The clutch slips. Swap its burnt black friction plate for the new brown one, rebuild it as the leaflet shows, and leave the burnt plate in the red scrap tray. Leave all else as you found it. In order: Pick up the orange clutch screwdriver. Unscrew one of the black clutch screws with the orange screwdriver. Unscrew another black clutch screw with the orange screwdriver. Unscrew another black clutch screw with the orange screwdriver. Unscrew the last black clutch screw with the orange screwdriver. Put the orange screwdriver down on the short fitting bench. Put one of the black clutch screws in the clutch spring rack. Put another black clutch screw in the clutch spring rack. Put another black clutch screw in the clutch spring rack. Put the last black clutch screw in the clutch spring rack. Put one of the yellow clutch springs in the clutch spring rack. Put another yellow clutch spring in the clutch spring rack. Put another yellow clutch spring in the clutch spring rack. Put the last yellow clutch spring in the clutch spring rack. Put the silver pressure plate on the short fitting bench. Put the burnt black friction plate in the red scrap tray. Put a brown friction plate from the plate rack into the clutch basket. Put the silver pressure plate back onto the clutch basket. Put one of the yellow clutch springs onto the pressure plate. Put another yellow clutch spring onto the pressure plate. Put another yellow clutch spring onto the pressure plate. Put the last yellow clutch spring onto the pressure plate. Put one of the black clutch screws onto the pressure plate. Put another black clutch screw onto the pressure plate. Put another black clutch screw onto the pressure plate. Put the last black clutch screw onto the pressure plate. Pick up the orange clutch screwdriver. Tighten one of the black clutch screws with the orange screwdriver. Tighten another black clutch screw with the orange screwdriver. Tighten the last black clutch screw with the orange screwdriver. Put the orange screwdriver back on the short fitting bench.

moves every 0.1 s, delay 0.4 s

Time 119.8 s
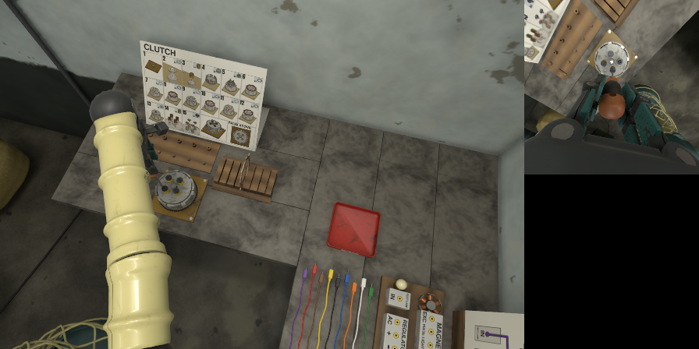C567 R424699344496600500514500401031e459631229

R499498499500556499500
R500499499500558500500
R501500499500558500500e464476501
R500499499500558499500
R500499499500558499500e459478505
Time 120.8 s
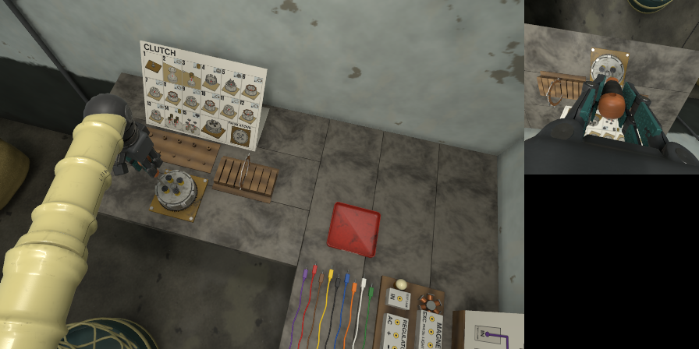C567 R425699344502600502414500551031e427606228

R498499500500557499500e455495514
R498502499500543500500
R499507498500520500500
R499507498
hold
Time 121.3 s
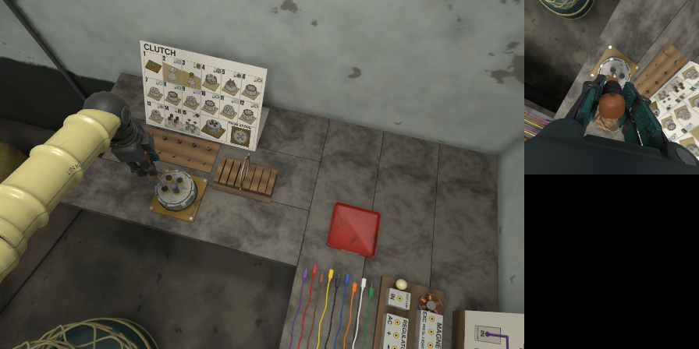C567 R425699344503600499505501600031e401598234

R500505500
hold
hold
R501503500
R501499501
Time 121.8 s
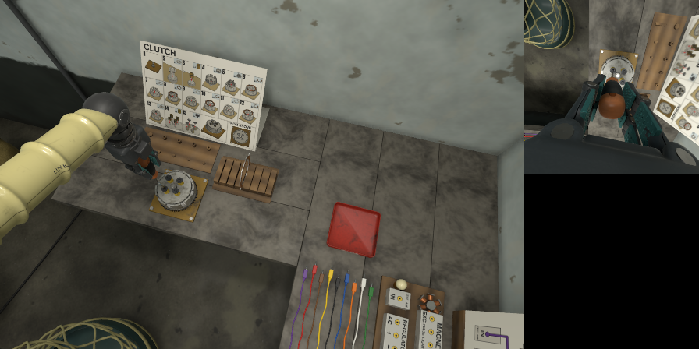C567 R424700343503600499543500590031e393597236

R502498501
R501498501
R499501500
R498505500500500501500
R498505499
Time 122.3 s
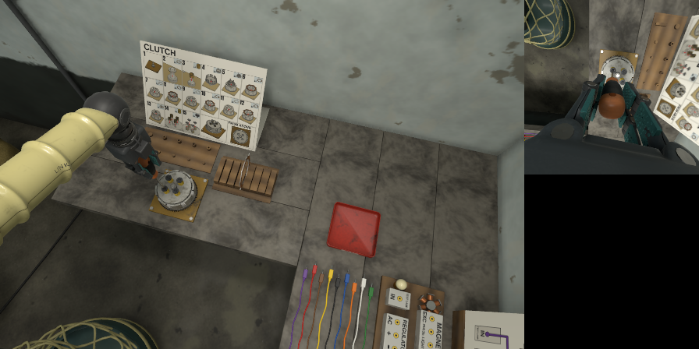C567 R424700343503600498543501590031e393598237

hold
hold
hold
R500501500
R500498500
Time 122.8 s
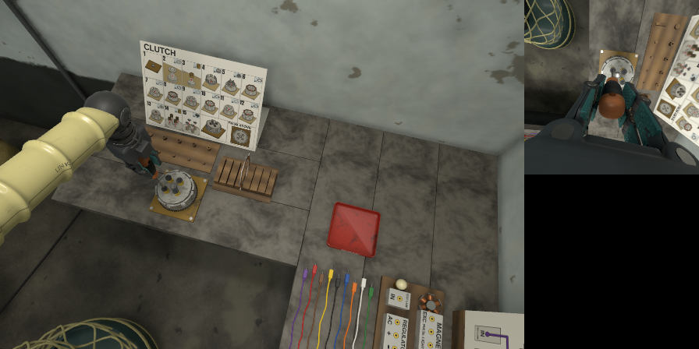C567 R424700343503600498543501590031e393598237

R499497501
R499499502
R498503501
R498506499
R499504499
R499502499
